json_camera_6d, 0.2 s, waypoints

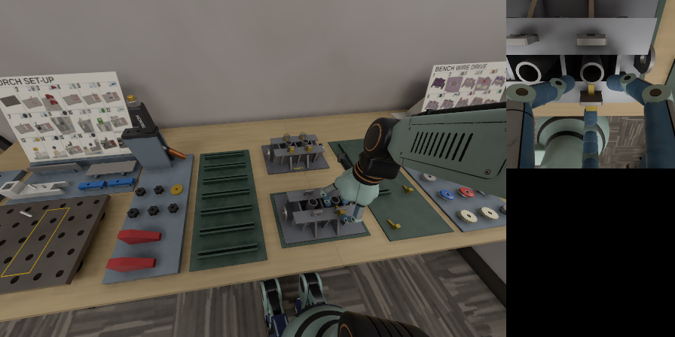R 252 110 491, 0 64 77, 92 29 -25, 44, tips 0 -30 146, 26 15 147, -26 15 146. Base. Camera 536, 0 -64 -77
{"arm": {"position": [0.252, 0.110, 0.491], "rotation": [0.381, -0.714, 0.588, 0.925, 0.291, -0.246], "gripper": 0.044, "thumb": [0.000, -0.030, 0.146], "index": [0.026, 0.015, 0.147], "middle": [-0.026, 0.015, 0.146]}, "base": [0.000, 0.000, 0.000]}

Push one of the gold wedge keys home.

{"arm": {"position": [0.253, 0.105, 0.480], "rotation": [0.381, -0.714, 0.588, 0.925, 0.291, -0.246], "gripper": 0.038, "thumb": [0.000, -0.026, 0.146], "index": [0.021, 0.012, 0.147], "middle": [-0.026, 0.016, 0.146]}, "base": [0.000, 0.000, 0.000]}
